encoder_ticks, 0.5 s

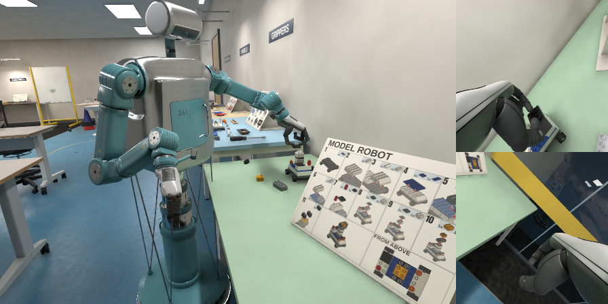R joints -9 13 0 137 -16 -96 45, 345 -328 102, 0 0 -100, 71 -70 0, 15, tips 15 26 124, 15 68 125, 7 44 74. L joints 51 56 -58 123 29 -93 84, 468 286 170, 1 0 -100, -88 -47 0, 7, tips 18 -31 107, 18 -62 108, 6 -44 64. Torso joints 331. Base. Camera 825 -777 458, -54 80 -27, 84 55 -4
1944,2190,2047,3608,1868,953,2562,15,15,26,124,15,68,125,7,44,74,2627,2683,1383,3451,2373,990,3008,7,18,-31,107,18,-62,108,6,-44,64,331,0,0,2048

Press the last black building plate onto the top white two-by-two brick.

1944,2190,2047,3606,1867,954,2563,14,15,26,124,15,68,125,7,44,74,2540,2776,1430,3408,2363,1052,3065,0,18,-34,105,19,-57,106,6,-44,64,331,0,0,2048
